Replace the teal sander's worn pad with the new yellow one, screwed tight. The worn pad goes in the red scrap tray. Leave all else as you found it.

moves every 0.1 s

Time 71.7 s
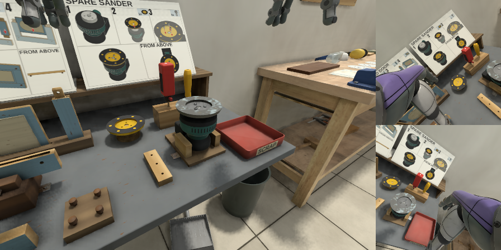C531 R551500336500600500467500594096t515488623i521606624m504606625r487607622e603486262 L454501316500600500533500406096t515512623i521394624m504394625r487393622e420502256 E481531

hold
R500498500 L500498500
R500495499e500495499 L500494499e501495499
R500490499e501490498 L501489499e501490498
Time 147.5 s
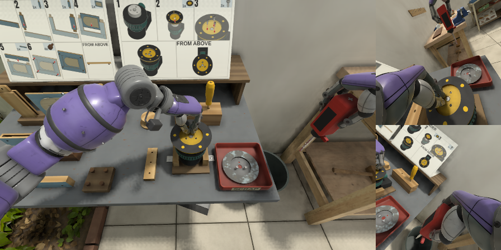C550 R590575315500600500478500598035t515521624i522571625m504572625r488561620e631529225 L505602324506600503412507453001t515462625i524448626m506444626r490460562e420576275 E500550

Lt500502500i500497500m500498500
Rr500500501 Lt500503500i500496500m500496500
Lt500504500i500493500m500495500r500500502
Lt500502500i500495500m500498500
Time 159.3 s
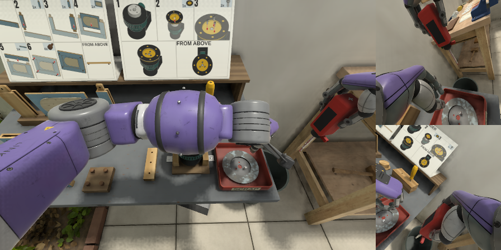C550 R590575315500600500478500598035t515521624i522571625m504572625r488564621e630529225 L553607311504600505431506428011t515466625i524440625m506441625r490459566e457564293 E500550

Ri498474491r500500499 L500554498e500524487
L499551499e500523487
L500540500
Rr500496499 L500529499
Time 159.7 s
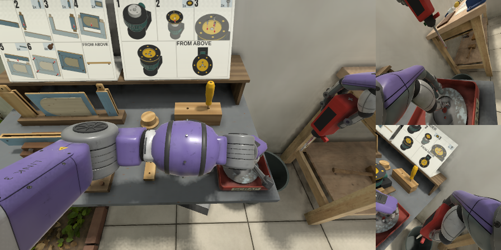C550 R590575315500600500478500598035t515521624i519571625m504572625r488563620e631529225 L553628310505600505430507429011t515466625i524440625m506441625r490460566e458573288 E500550

L500515499
L499506500
Rr500501500
Rt503542483r500503501
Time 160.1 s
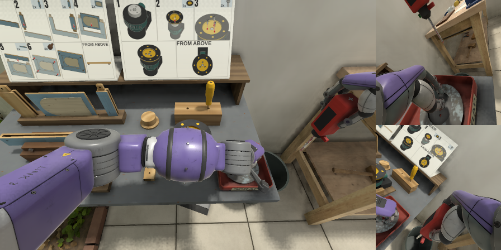C550 R590575315500600500478500598035t516521624i519571625m504571625r487562620e631529225 L553633310505600505430507429011t515466625i524440625m506441625r490460566e458575286 E500550

hold
Rr500499500 L500501500
L499504500
L499506499
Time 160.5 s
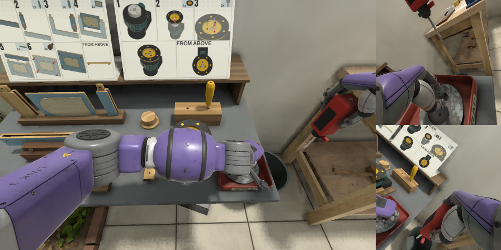C550 R590575315500600500478500598035t515521624i519571625m504571625r487562621e630529225 L553633310505600505430507429011t515466625i524440625m506441625r490460566e458576286 E500550

Rr500502500 L499506499
L500504499
hold
Rm501485495r501497499
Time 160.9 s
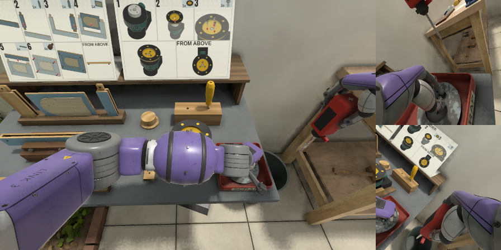C550 R590575315500600500478500598035t515521624i519571625m504571625r487563620e630529225 L553635310505600505430507429011t515466625i524440625m506441625r490460566e458577285 E500550

hold
hold
Rt503542483r500499500
L500501500
hold
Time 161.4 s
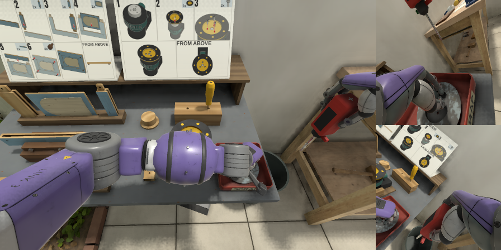C550 R590575315500600500478500598035t515521624i519571625m504571625r487562620e631529225 L553635310505600505430507429011t515466625i524440625m506441625r490460566e458577285 E500550

Rr500501500
hold
hold
Rr501498499 Lt500495499i500503500m500503500
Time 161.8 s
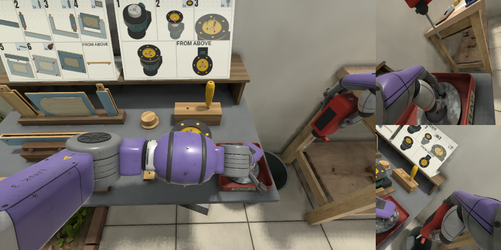C550 R590575315500600500478500598035t514521624i519571625m504572625r487563620e631529225 L553635310505600505430507429011t515466625i524440625m506441625r490460566e458577285 E500550

Lt500494499i500504500m500504500
Li500504500m500504500
Rr500497499 Lt500496500i500505500m500504500
Lt500502500i499505500m500504500
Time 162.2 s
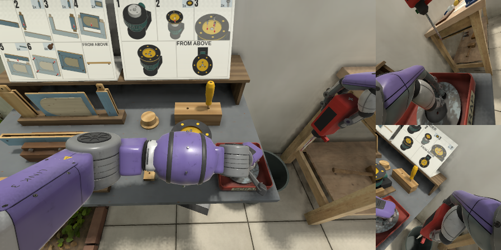C550 R590575315500600500478500598035t514521624i519571625m504572625r488562620e631529225 L553635310505600505430507429002t515461624i524444625m506445625r490460566e458577285 E500550

Li499500500m500505500
Rr500499500 Lt500497499i499501499m500500499r500500499
Lr500500498
Lm500498500
